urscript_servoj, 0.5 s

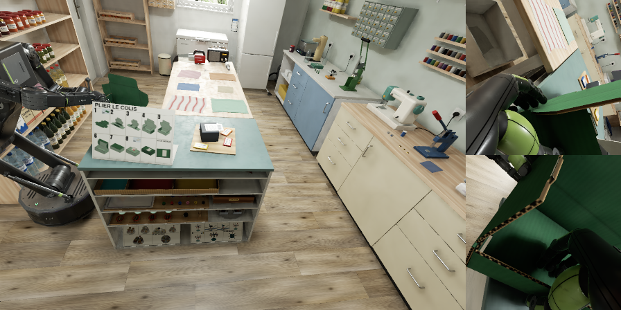R joints 85 25 -105 79 95 -39 -11, 541 -25 878, -2 -5 -100, 46 89 -5, 38, tips 14 17 125, 20 68 125, 4 72 125, -13 67 121, -28 70 109. L joints -1 22 -24 117 -10 -32 136, 505 102 942, 63 -78 0, -73 -60 34, 66, tips 15 -6 125, 21 -86 125, 4 -89 125, -12 -93 122, -27 -91 109. Torso joints 443. Base. Camera 1001 -1382 1701, 21 75 -63, 98 -17 12
servoj([1.4776, 0.4320, -1.8296, 1.3814, 1.6545, -0.6744, -0.1969]) # right
rq_move(153) # right
set_thumb([0.014, 0.017, 0.125]) # right
set_index([0.020, 0.068, 0.125]) # right
set_middle([0.004, 0.072, 0.125]) # right
set_ring([-0.013, 0.067, 0.121]) # right
set_little([-0.028, 0.070, 0.109]) # right
servoj([-0.0200, 0.3882, -0.4144, 2.0436, -0.1821, -0.5549, 2.3794]) # left
rq_move(79) # left
set_thumb([0.015, -0.006, 0.125]) # left
set_index([0.021, -0.086, 0.125]) # left
set_middle([0.004, -0.089, 0.125]) # left
set_ring([-0.012, -0.093, 0.122]) # left
set_little([-0.027, -0.091, 0.109]) # left
set_torso([0.443])
set_base([0.000, 0.000, 0.0000])

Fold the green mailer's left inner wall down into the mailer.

servoj([1.4702, 0.4272, -1.8331, 1.3769, 1.6520, -0.6732, -0.1974]) # right
rq_move(151) # right
set_thumb([0.015, 0.018, 0.124]) # right
set_index([0.021, 0.071, 0.126]) # right
set_middle([0.004, 0.073, 0.125]) # right
set_little([-0.028, 0.069, 0.109]) # right
servoj([0.0131, 0.3676, -0.4246, 2.0078, -0.1772, -0.5556, 2.3726]) # left
rq_move(85) # left
set_thumb([0.016, -0.008, 0.125]) # left
set_middle([0.004, -0.087, 0.125]) # left
set_little([-0.027, -0.089, 0.109]) # left
set_base([0.000, 0.000, -0.0002])
